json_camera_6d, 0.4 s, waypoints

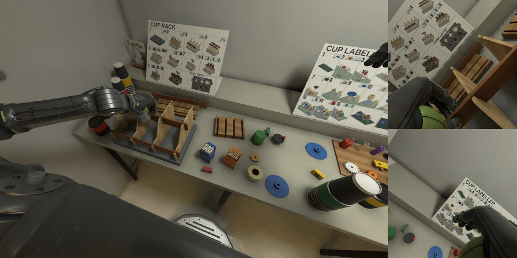R 382 -108 297, 0 62 79, 34 -74 58, 96, tips 15 -12 123, 21 106 124, 4 106 125, -13 107 122, -28 104 102. L -182 -58 622, -6 46 89, -48 77 -43, 0, tips 16 -41 123, 22 -57 125, 4 -55 124, -13 -53 122, -28 -54 109. Base. Head 20 52. Camera 600, 0 -61 -79
{"right": {"position": [0.382, -0.108, 0.297], "rotation": [-0.939, -0.271, 0.212, 0.343, -0.740, 0.579], "gripper": 0.096, "thumb": [0.015, -0.012, 0.123], "index": [0.021, 0.106, 0.124], "middle": [0.004, 0.106, 0.125], "ring": [-0.013, 0.107, 0.122], "little": [-0.028, 0.104, 0.102]}, "left": {"position": [-0.182, -0.058, 0.622], "rotation": [0.876, 0.448, -0.177, -0.479, 0.767, -0.428], "gripper": 0.000, "thumb": [0.016, -0.041, 0.123], "index": [0.022, -0.057, 0.125], "middle": [0.004, -0.055, 0.124], "ring": [-0.013, -0.053, 0.122], "little": [-0.028, -0.054, 0.109]}, "base": [0.000, 0.000, 0.000], "head": [0.351, 0.908]}

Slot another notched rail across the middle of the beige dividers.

{"right": {"position": [0.382, -0.108, 0.297], "rotation": [-0.939, -0.271, 0.211, 0.343, -0.740, 0.578], "gripper": 0.096, "thumb": [0.015, -0.012, 0.123], "index": [0.021, 0.106, 0.124], "middle": [0.004, 0.106, 0.125], "ring": [-0.013, 0.107, 0.122], "little": [-0.028, 0.104, 0.102]}, "left": {"position": [-0.182, -0.058, 0.622], "rotation": [0.876, 0.448, -0.177, -0.479, 0.767, -0.428], "gripper": 0.018, "thumb": [0.015, -0.029, 0.123], "index": [0.021, -0.066, 0.125], "middle": [0.004, -0.064, 0.125], "ring": [-0.013, -0.066, 0.121], "little": [-0.028, -0.065, 0.109]}, "base": [0.000, 0.000, 0.000], "head": [0.349, 0.907]}
